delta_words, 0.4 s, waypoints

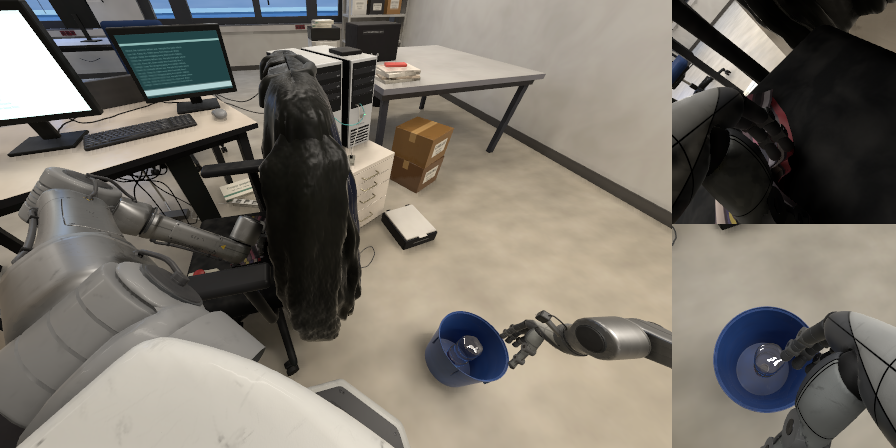R 489 700 188, -46 86 -23, 53 47 71, 91, tips 10 -3 134, 25 105 136, 7 105 136, -11 105 132. L -290 693 562, -11 99 1, 18 3 -98, 58, tips 12 -8 134, 25 -82 135, 7 -81 135, -11 -77 131. Camera 1177, 0 72 70, 100 0 0

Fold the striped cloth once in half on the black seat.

R right 0 open 1t500500500i500500500m500500500r500500500 L down 4 near 2 cw 1 open 42t497515500i500471500m500473501r500469500
